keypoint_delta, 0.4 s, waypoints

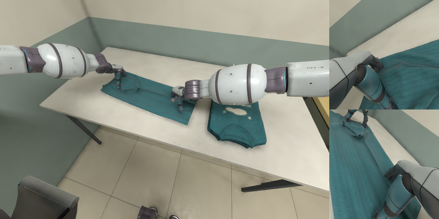R 80 619 516, 0 100 2, -28 -2 96, 118, tips 22 -8 152, 30 129 154, 6 130 154. L -327 618 734, 0 100 2, -9 2 -100, 119, tips 21 13 152, 30 -128 154, 6 -130 155. Base. Head 17 53. Camera 1441, 0 80 60, 100 0 0

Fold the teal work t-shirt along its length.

R495500484486501502513501499t501500500i500500500m499499501 L517500521490502504516500500t500500500i500500500m499500499 B500500500
